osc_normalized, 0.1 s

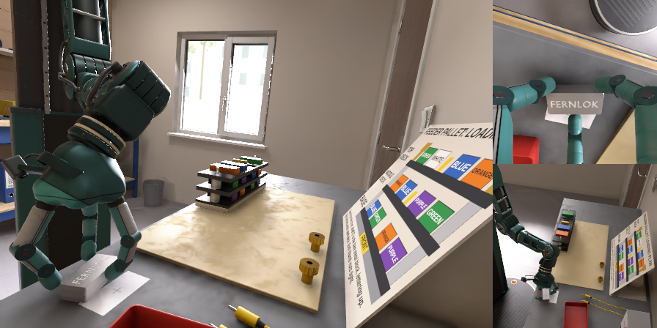R 448 -78 26, 0 0 -100, -19 98 0, 55, tips 0 -35 152, 31 18 152, -31 18 152. Base. Camera 799 -158 235, -69 71 -17, 70 71 10

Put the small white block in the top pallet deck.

[0.000, 0.000, -0.004, 0.000, 0.000, 0.000, 0.34, 0.000, 0.031, 0.000, -0.027, -0.016, 0.001, 0.023, -0.015, 0.001, 0.000, 0.000, 0.000]
